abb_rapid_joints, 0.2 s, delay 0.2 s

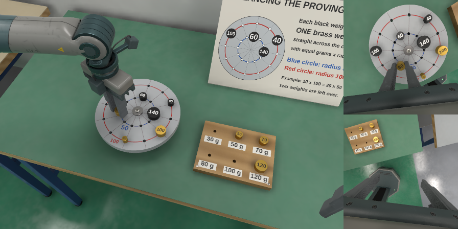R joints 128 46 -95 113 -57 100 -112, 476 -230 307, 0 0 -100, 0 -100 0, 128. L joints 104 64 -98 122 -82 91 -122, 492 343 96, 0 0 -100, 0 -100 0, 25. Torso joints 645. Base. Camera 260 -47 721, 42 35 -84, 62 -79 -2
T_ROB_R: MoveAbsJ [127.6,46.2,-95.4,113.1,-57.5,99.7,-111.5], vmax, fine, tool0;
T_ROB_R: g_MoveTo 128.0;
T_ROB_L: MoveAbsJ [104.0,64.0,-97.9,122.1,-82.4,90.7,-122.1], vmax, fine, tool0;
T_ROB_L: g_MoveTo 25.3;
Set_torso [644.5];
Set_base [0.0,0.0,0.0];

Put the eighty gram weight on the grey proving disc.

T_ROB_L: MoveAbsJ [103.0,64.0,-98.2,122.2,-83.3,89.9,-122.0], vmax, fine, tool0;
T_ROB_L: g_MoveTo 0.0;
